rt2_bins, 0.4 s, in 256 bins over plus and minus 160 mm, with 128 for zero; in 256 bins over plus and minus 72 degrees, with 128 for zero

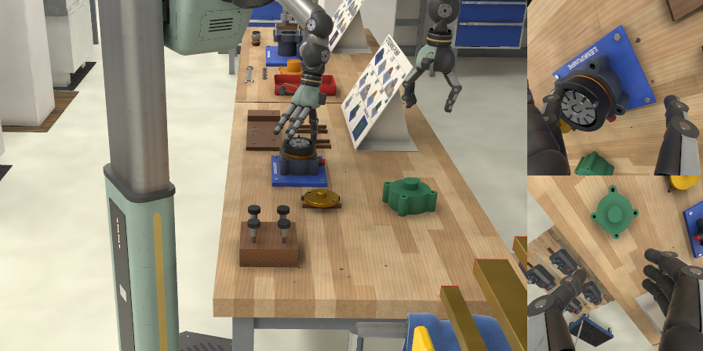R 551 -293 258, -4 0 -100, -56 83 3, 75, tips 0 -47 145, 23 45 146, 0 45 147, -23 45 147. L 390 34 87, -25 -12 -96, 87 41 -27, 126, tips 0 76 144, 23 -103 129, 0 -75 147, -23 -102 129. Base. Camera -657 -1524 806, 47 78 -41, 86 -51 1

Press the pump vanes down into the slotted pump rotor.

0 128 128 128 128 128 128 105 128 128 128 128 128 128 128 128 128 128 128 128 129 128 127 128 128 128 0 128 128 128 128 128 128 128 129 128 128 128 128 128 128 128
